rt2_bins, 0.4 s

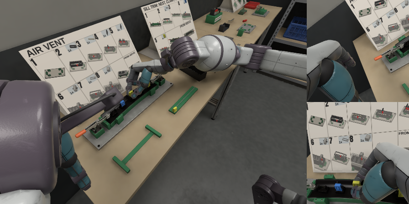R 757 242 71, -5 65 -76, 100 7 -1, 0, tips 22 44 153, 24 71 155, 9 55 79. L 580 531 184, 0 0 -100, -99 -17 0, 83, tips 21 14 152, 22 -126 154, 9 -54 93. Camera 353 483 493, 52 -46 -72, -66 -75 0

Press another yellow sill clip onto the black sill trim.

0 128 129 123 128 128 128 255 128 128 128 128 128 128 128 128 128 128 128 128 128 128 128 77 128 128 128 128 128 128 128 128 128
